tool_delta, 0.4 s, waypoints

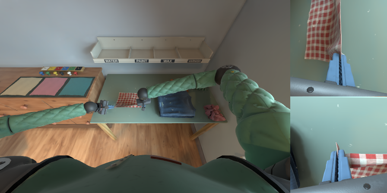R -12 744 461, 0 99 11, -97 2 -24, 3. L -294 749 458, 47 74 48, -19 62 -76, 2. Base. Head 0 52. Camera 1621, 0 79 61, 100 0 0

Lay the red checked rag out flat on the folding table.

R548512541499503496499 L508563514504502510503 B500500500
